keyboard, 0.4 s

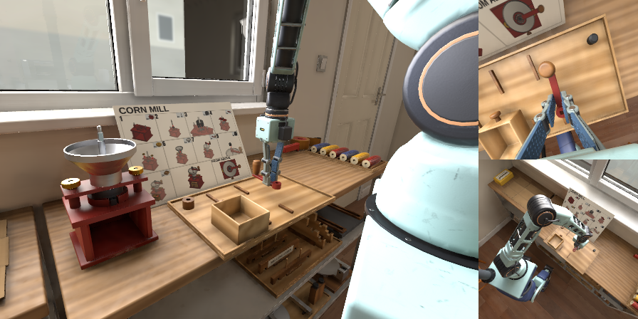R 109 283 675, 0 100 0, 82 0 57, 15. Base. Camera 358, 2 32 95, 100 -5 0

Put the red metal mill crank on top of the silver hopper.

> r2 w1 x15
